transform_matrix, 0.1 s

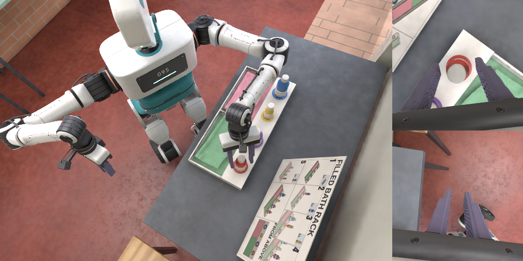R 339 -350 205, 16 -9 -98, -87 -48 -10, 22. L 547 84 113, 28 -8 -96, -30 -95 0, 64. Base. Camera 764 -125 1063, -40 13 -91, 51 85 -11
right matrix: 0.460 -0.874 0.156 0.339 -0.875 -0.476 -0.087 -0.350 0.150 -0.096 -0.984 0.205; gripper: 0.022
left matrix: 0.911 -0.302 0.282 0.547 -0.290 -0.953 -0.085 0.084 0.295 -0.004 -0.956 0.113; gripper: 0.064
base: 0.000 0.000 0.000

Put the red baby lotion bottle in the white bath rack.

right matrix: 0.459 -0.875 0.155 0.339 -0.875 -0.475 -0.088 -0.350 0.151 -0.095 -0.984 0.205
left matrix: 0.911 -0.303 0.280 0.535 -0.291 -0.953 -0.085 0.084 0.293 -0.005 -0.956 0.162
